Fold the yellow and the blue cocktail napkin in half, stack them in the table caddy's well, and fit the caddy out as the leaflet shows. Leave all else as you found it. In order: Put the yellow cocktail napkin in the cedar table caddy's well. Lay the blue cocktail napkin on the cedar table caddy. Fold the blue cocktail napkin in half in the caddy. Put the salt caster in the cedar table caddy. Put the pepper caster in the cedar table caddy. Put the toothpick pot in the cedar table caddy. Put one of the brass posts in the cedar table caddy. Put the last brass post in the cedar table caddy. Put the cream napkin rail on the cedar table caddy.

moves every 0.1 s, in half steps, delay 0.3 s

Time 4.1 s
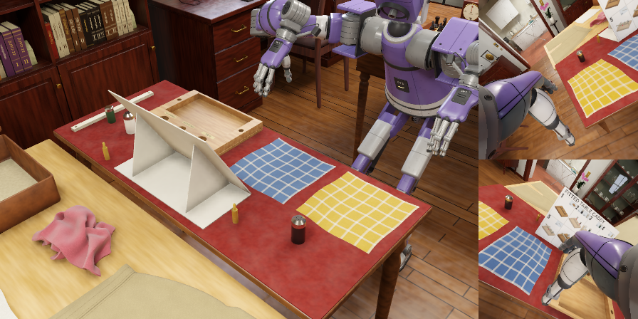C535 R523675594500600500429500429096t515488623i521606624m504606625r487607622e517657677 L622674511500600500571500571096t515512623i521394624m504394625r488399622e700670536

Lr502514461
Lr501502487
Lr500500495
hold
Rr500499500
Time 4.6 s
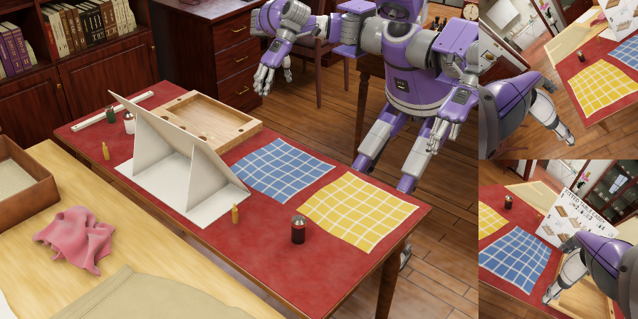C535 R523675594500600500429500429096t515488623i521606624m504606625r487607622e517657677 L622674511500600500571500571096t515512623i523394624m506394625r490460569e700670536

Ri501500500m501500500r500480501
Ri502500500m502500500r501448487
Ri502500500r502437457
Rr502458447
Rr502486461
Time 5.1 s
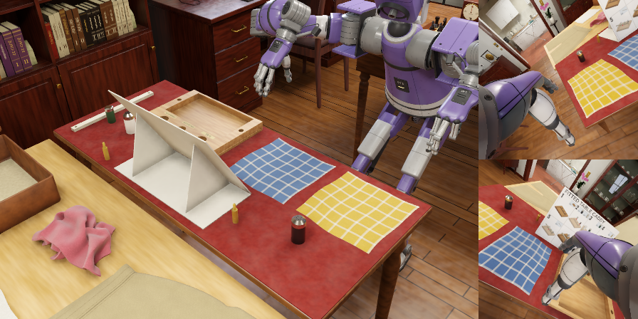C535 R523675594500600500429500429096t515488623i522605624m505606625r488582621e517657677 L622674511500600500571500571096t515512623i523394624m506394625r490460567e700670536

Rr501499486
Rr500500495
R501500497t500503501i501494501m500497500 Lt500497501i501506501m500503500
R506506490t500508501i501489501m500492500 L496506498t500492501i501511501m500508500
R512512477t500512501i500486501m500488500 L489512493t500488501i500514501m500512500
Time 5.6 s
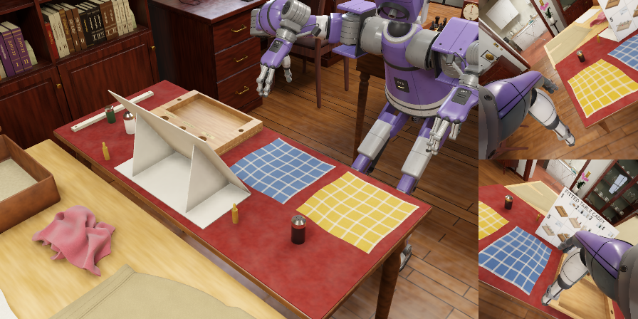C535 R523675594500600500429500429096t515488623i523606624m506606625r490540569e517657677 L622674511500600500571500571096t515512623i523394624m506394625r490460567e700670536

R522524455t500512500i500488500m500488500 L480522489t500488500i500512500m500512500
R532534435500502500500t500511500i500489500m500488500 L472530484500502500500t500489500i500511500m500512500
R542542420t500512500i500496500m501488500 L466540481t500488500i500504500m500512500
R547546413t500507500i500495500m501495500 L459546477500502500500t500493500i500505500m500505500
R546546411500502500500t500505500m500495500 L454550476t500495500m500505500
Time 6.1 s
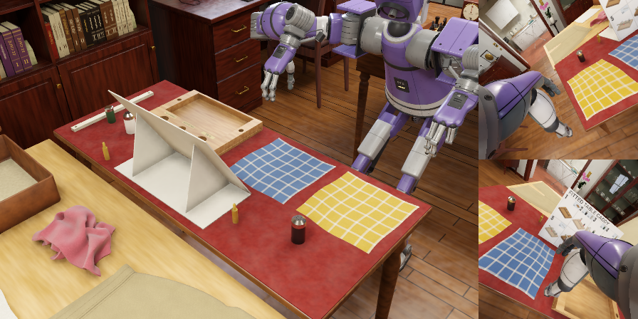C535 R527679586500600500429500430071t515503624i524587626m506591625r490540567e517658668 L619678509500600500571500570071t515497624i524413625m506409625r490460567e697672535

R544544412t500508500i500495500m500496500r500500499 L453550474500502500500t500492500i500506500m500504500r500500499
R544546412498502501500t500501500i500499500m500498500 L453552474t500499500i500501500m500502500
R546546411t500507500i500496500m500496500 L452552473498502501500t500493500i500504500m500504500
R547546410t500497500i500501500m500501500 L450554474t500503500i500498500m500499500
R546546411498502501500m500501500 L452552473498502501500
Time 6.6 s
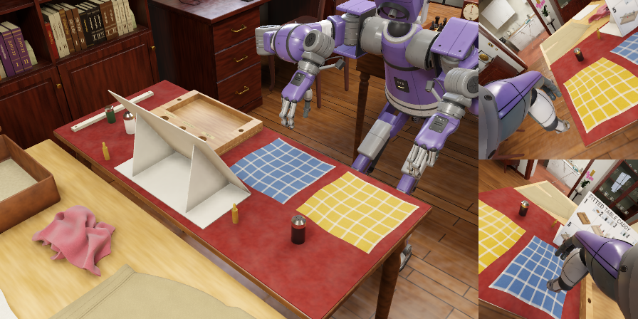C535 R539691563500600501428501431052t515514624i524581626m506582625r490540566e522662644 L607691503501600501572499569052t515486624i524419626m506418625r490460566e688679533

R546546411t500496500 L453550474
R546546411 L456548477
R542542418 L463542480498502501500
R537538428497502499500 L469532483
R529528446 L477524488
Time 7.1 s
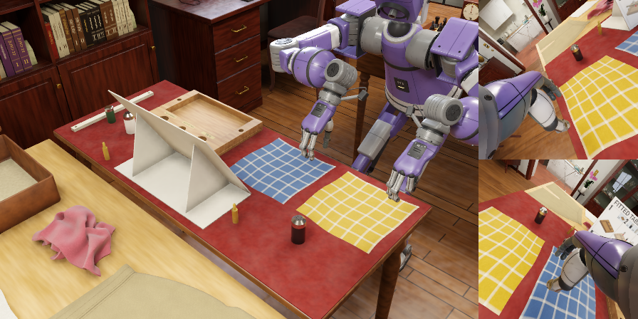C535 R551704539500600501427500432056t515512624i524582626m506582625r490540566e535666623 L594704496500600500573499568056t515489624i524418626m506417625r490460566e678686532

R517518465 L483516491
R507508484
L497502499
hold
hold
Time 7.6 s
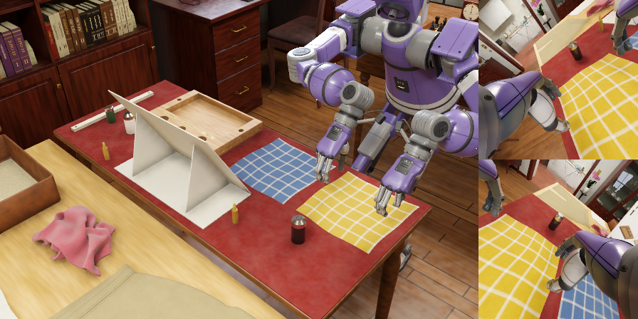C535 R558710527500600500426500433056t515511624i524582626m506582625r490540566e546668613 L589710493500600500574500567056t515489624i524417626m506417625r490460566e673689532

hold
R498510501 L500510500
R497522502 L499522503
R495542503 L498542504502502499500
R493556504500502500500 L496556505
R494558501 L497558502
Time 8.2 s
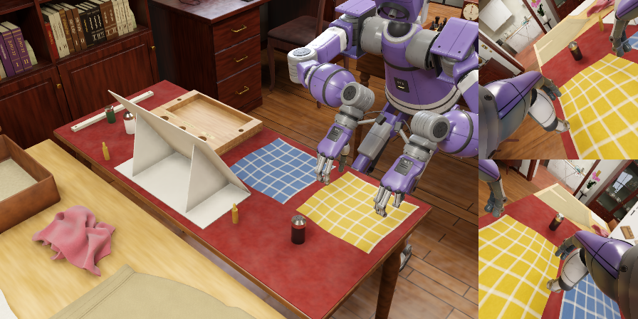C535 R558711527500600500426500433056t515511624i524582626m506582625r490540566e545669613 L589711493500600499574500568056t515489624i524417626m506417625r490460566e674690532

R497548502 L497548502e510512506
R498534501 L498536501
R500522500 L500522500
R500512500
L501508502
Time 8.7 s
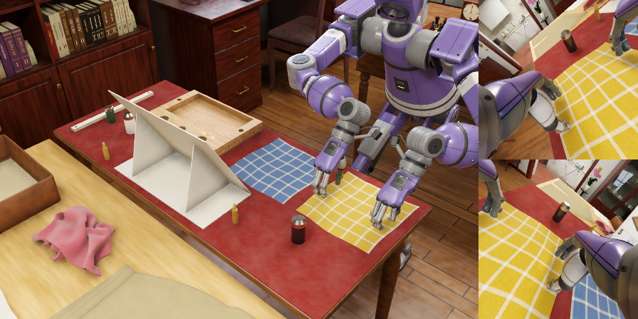C535 R556724527500600500426500433056t515511624i524582626m506582625r490540566e545676614 L588724494500600500574499567056t515489624i524417626m506417625r490460566e675694534

hold
hold
Rt500506500i500495500m500495500 Lt500494500i500505500m500505500
Rt500512500i500489500m500489500 Lt500488500i500511500m500511500
Rt500513500i500488500m500488500 Lt500488500i500512500m500512500
Rt500508500i500487500m500488500 Lt500488500i500512500m500512500
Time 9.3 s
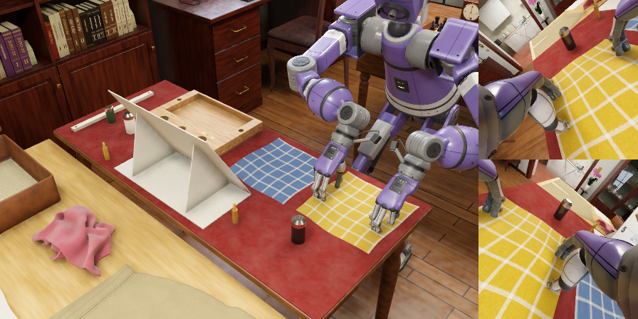C535 R556726527500600499426500433056t515511624i524582626m506582625r490540566e545676614 L588725494500600500574501567056t515489624i524418625m506417625r490460566e675694534

Rt500498500i500494500 Lt500489500i500500499m500505500
Ri500494499m500495500 Lt500496500m500505500
Rt501506499i499494499m500498499 Lt500496499
Rt501518497i499490498m500494498r500501498 Lt501495498i499505499m500502499
Rt502529493i498486496m499489496r500500497 Lt502484496i499511499m500506498r500499498
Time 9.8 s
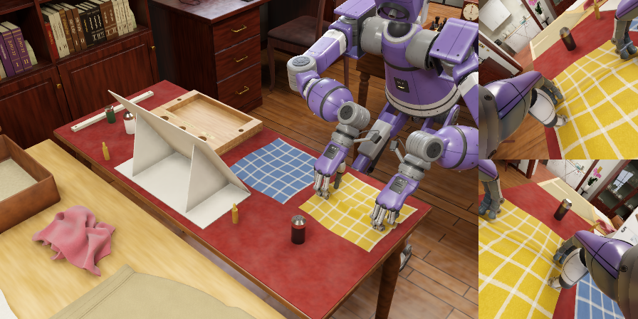C535 R556725527500600499426499433038t515516625i524570626m506569625r490540566e545676614 L588725494500600500574500567033t515476625i524425626m506431625r490460566e675694534

Rt502528492i498484495m499488496 Lt503474492i499516498m500511496r500500497
Rt502519494i498486496m499490497r500500497 Lt503473491i499513498m500510496
Rt501506499i499493499r500500497 L503506501500500500500t501483493i499512497m500509496r500500497
Rt500500501i500495500m500499501 Lt500495499i499507498m500504499r500500497
Rt499497502i500496500m501500502r500501497 Lt499503502i500503500m500502501
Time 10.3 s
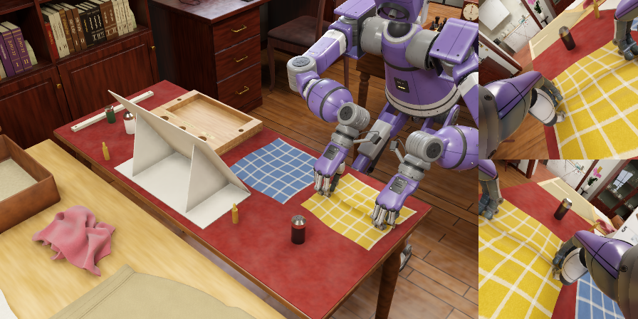C535 R556726527500600499426500433000t516543619i522556622m506556621r490540563e545676614 L588726494500600500574500567005t517457620i523434624m506441622r490460563e675694534

Rt499496502 Lt498506504i500502501m500500502r500499497
Rt499495502i500497500m500501502r500501497 Lt498508504i500501501
Rt500495502r500501498 L501504502t498507503r500499497
R503500501i500499500r500501500 L501502502t499505502m500499501r500499498
R503500501t500497502i500499501r500500502 L500500500t499504501r500499500
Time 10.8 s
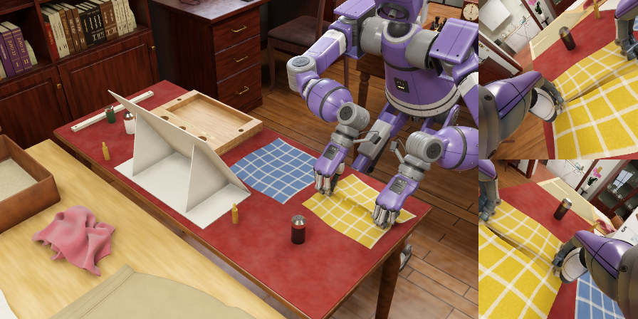C535 R556726527500600499426499433000t516540622i523554624m506554623r490541558e545676614 L588726494499600500574501567000t517455620i523438624m506444623r490459559e676694534

Rt500497501m501500501r500499503 Lt500504501i501500500m500499501r500500502
R500500500r500499503 Lt500503501i501499500m500499501r500501503
Rt500499500m500499501r500499503 Lt500503501r500501503
Ri500499500m500499500r500500503 Li500499501r500501503
Rt500501500m500499500 Lt500500501r500501503
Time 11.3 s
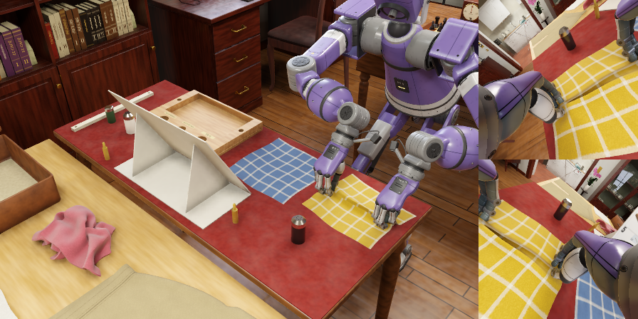C535 R556726527500600499426500433005t516534624i523553625m506555625r490541560e545676614 L588726494500600500574500567007t515463623i523438625m506442624r490458558e675694534

Rt500506499i500496499m500497499 L500500500t500496499i499502500m500501499r500500501
R500500500t500508498m500496498r500500497 L500500500t500493498i499503499m500503499r500499498
Ri499496498 Lr500500497
Rt500505499i499496499m500497499 Lr500499497
Rr500501497 Lr500499497
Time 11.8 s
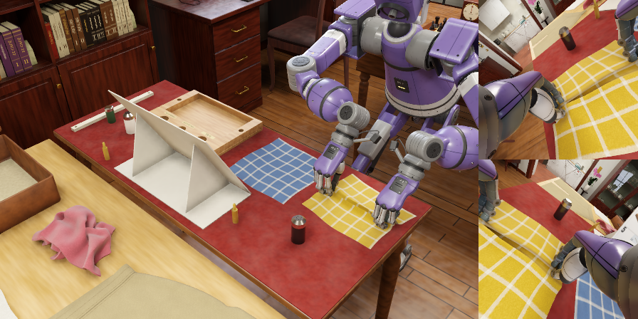C535 R556726527500600500426500433000t516537623i523551625m506553625r490541563e545676614 L588725494500600500574500567007t515462623i523438625m506443624r490459562e675694534

hold
Rt500506498m500497499r500501497 Lm500501500r500499498
Ri499496498r500501498 Li500501500r500499498
hold
hold
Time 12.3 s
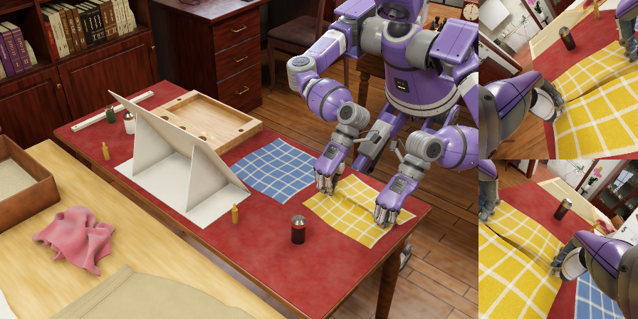C535 R556726527500600500426500433000t515538624i523550625m506551624r490542558e545676614 L588725494500600500574500567000t515458622i523441624m506445624r490458557e675694534

Lt500499500
R500498500 L500498500
R502494499 L500492500
R502486499 L500486500t500498500i500501500m500502499
R502472499 L501472502
R501460497 L499460503
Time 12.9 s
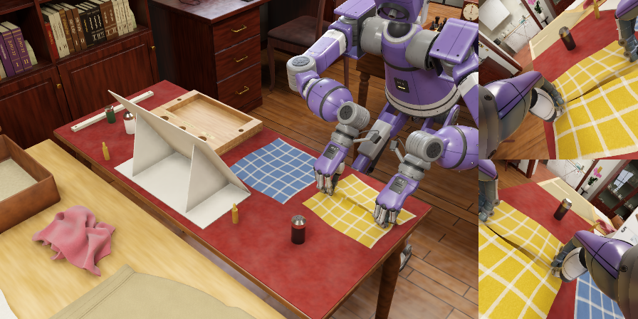C535 R556725527500600500426500433000t515538623i523550625m507551624r490543556e545676614 L588725494500600500574500567000t515458622i523442624m506445624r490457556e675694534

R502452496 L497450502i500501500
R502450496 L497452502
R503462498 L497462502t500498499
R502474499 L499472503m500503499
R502488499 L498486501
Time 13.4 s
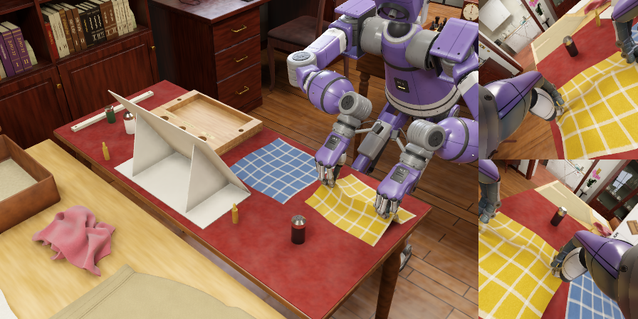C535 R557715527500600500426500433000t515538623i523550625m507551624r490543556e545670613 L588715494500600500574500567000t515457622i523442624m506445624r490457556e674691532

R500494500 Li500501500
hold
hold
hold
hold
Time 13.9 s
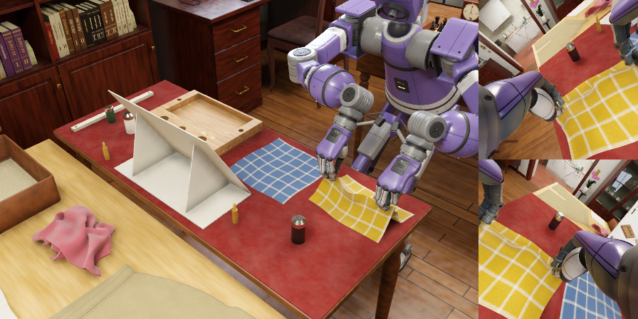C535 R557711527500600500426500433000t515538623i523550625m507551624r490543556e545668613 L587711494500600500574500567000t516458622i523443624m506446624r490457556e672689532

R500490500 L500490500
R500478500 L500478500
R500456500 L500456500
R500440500 L500440500
R502426499e507468496 L500424500
R500424500e509462495 L500424500
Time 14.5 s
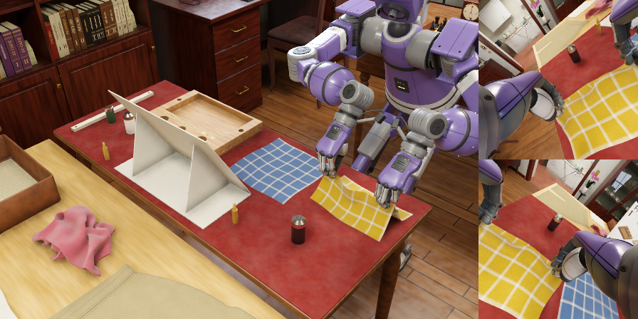C535 R557707527500600500426500433000t515538623i523550625m507551624r490543556e545666613 L587707494500600500574500567000t516458622i523443624m506446624r490457556e671688531

R500424500e510442497 L500424500
R500430500e511432498 L500432500
R500448500e510448501 L500448500e486482496
R500468500e508466502 L500468500e491484496
R500486500 L500486500
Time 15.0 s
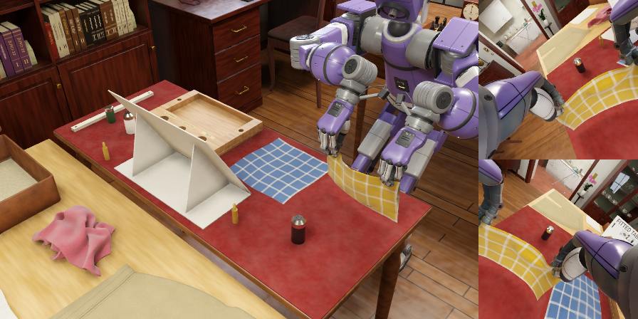C535 R557687527500600500426500433000t515538623i523550625m507551624r490543556e547653613 L587687494500600500574500567000t516458622i523443624m506446624r490457556e666679529

hold
hold
hold
hold
B500498500
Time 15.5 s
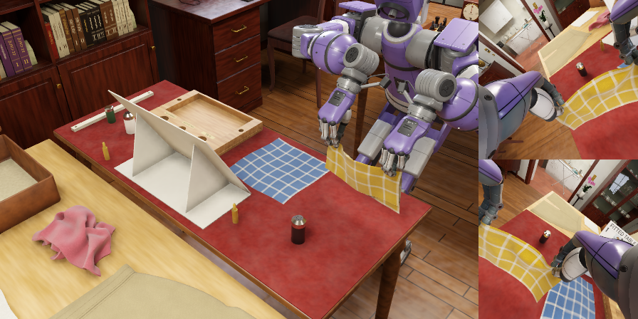C535 R557683526500600500426500433000t515538623i523550625m507551624r490543556e548648613 L587683494500600500574500567000t516458622i523443624m506446624r490457556e665677528

B500493500
B500488500
B500484500
B500480500
B500476500
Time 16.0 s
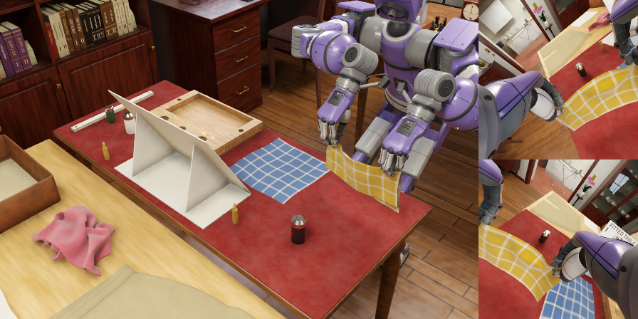C535 R556683528500600500426500433000t515538623i523550625m507551624r490543556e546648615 L586683496500600500574500567000t516458622i523443624m506446624r490457556e663677530

B500472500
B500469500
B500466500
B500464500
B500463500
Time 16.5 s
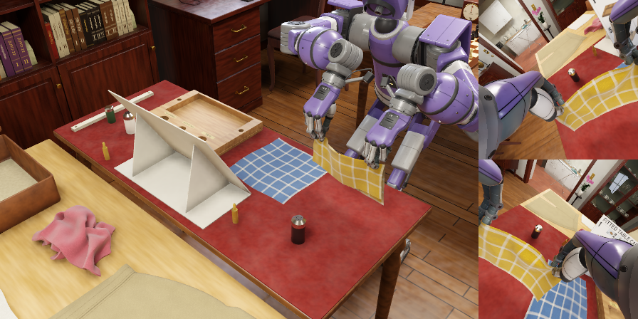C535 R546683537500600500426500433000t515538623i523550625m507551624r490543556e537648624 L576683505500600500574500567000t516458622i523443624m506446624r490457556e654677539

B500462500
B500461500
B500461500
B500462500
B500464500
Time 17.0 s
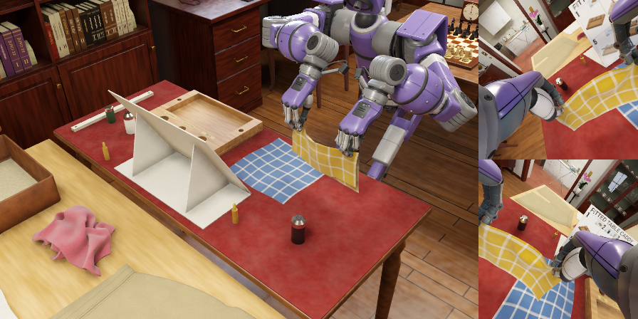C535 R532683551500600500426500433000t515538623i523550625m507551624r490543556e523648638 L562683519500600500574500567000t516458622i523443624m506446624r490457556e640677553

B500465500
B500467500
B500470500
B500474500
B500478500
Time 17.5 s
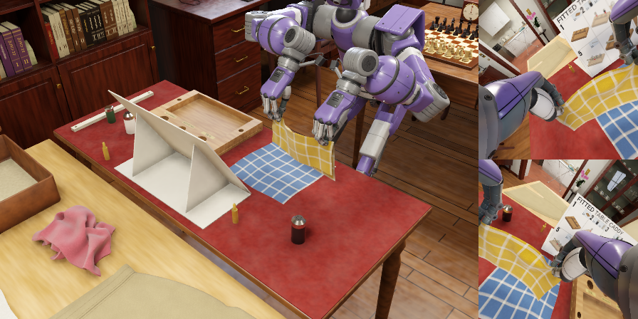C535 R519683565500600500426500433000t515538623i523550625m507551624r490543556e510648651 L549683533500600500574500567000t516458622i523443624m506446624r490457556e626677566

B500482500
B500486500
B500491500
hold
hold
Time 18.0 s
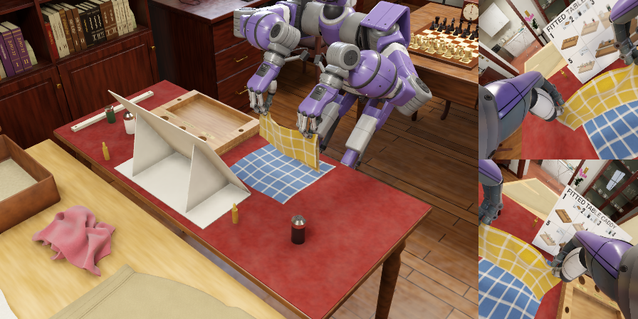C535 R511683573500600500426500433000t515538623i523550625m507551624r490543556e502648659 L541683541500600500574500567000t516458622i523443624m506446624r490457556e619677574

hold
hold
hold
hold
hold
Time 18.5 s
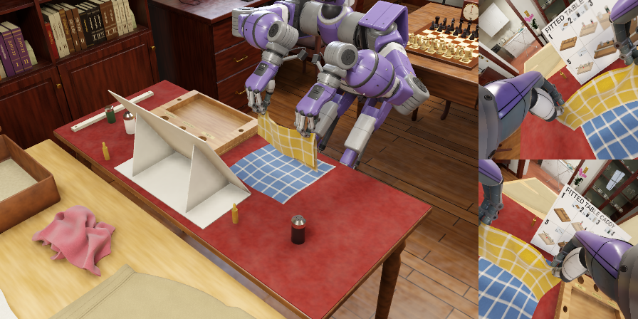C535 R511683573500600500426500433000t515538623i523550625m507551624r490543556e501648660 L541683541500600500574500567000t516458622i523443624m506446624r490457556e618677575

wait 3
R498488501 L498488501
R492476507 L494476506
R475476521 L475474524
R453482539 L454482540
R437492551500498500500 L438492552500498500500
R431500556 L432500558
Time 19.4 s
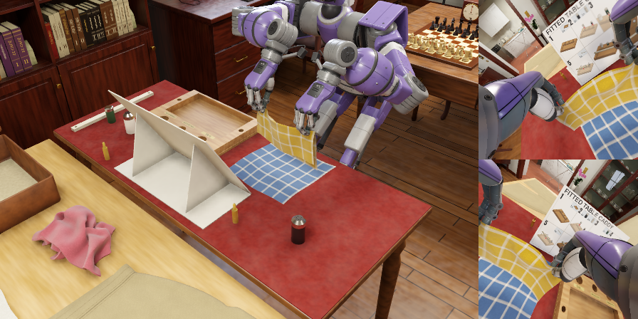C535 R509680574500600500426500433000t515538623i523550625m507551624r490543556e500647661 L540680542500600500574500567000t516458622i523443624m506446624r490457556e615675575

R428504560 L431504561
R428504560 L431504561
R428502560502498499500 L432502562500498500500
R428502560 L430502563
R428502560 L429502562e435490519
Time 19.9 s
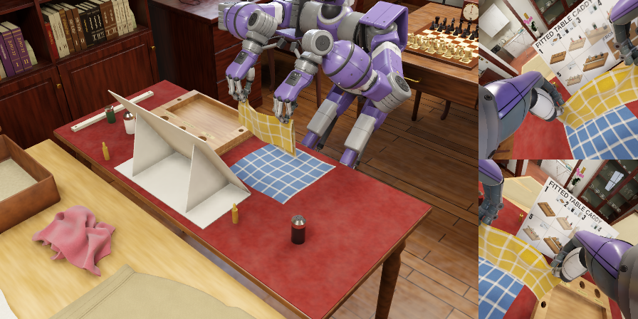C535 R493679588500600499426499432000t515538623i523550625m507551624r490543556e485648677 L523679556500600500574500568000t516458622i523443624m506446624r490457556e600675576

R430504559500498500500 L430504559e439488522
R428504560 L431504561500498500500e436488525
R428504560 L431502561
R430504559 L431504561
R432502558502498499500 L431502561
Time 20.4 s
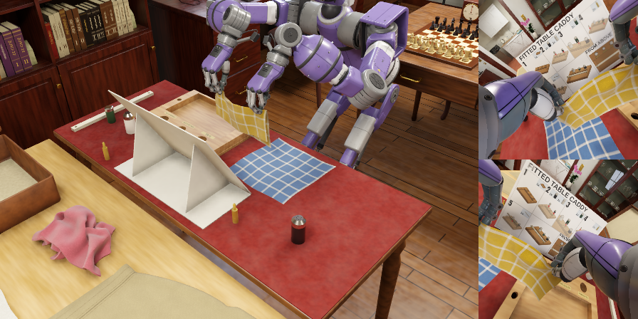C535 R474680604500600500427500431000t515538623i523550625m507551624r490543556e476651695 L505680572500600500573500568000t516458622i523443624m506446624r490457556e583673582

R430502559 L432504562501498502500e444476535
R427502561 L432502562e454458532
R430502559500498500500 L433502560e453452534
R431502556 L432502558500498500500
R433504555 L434504557
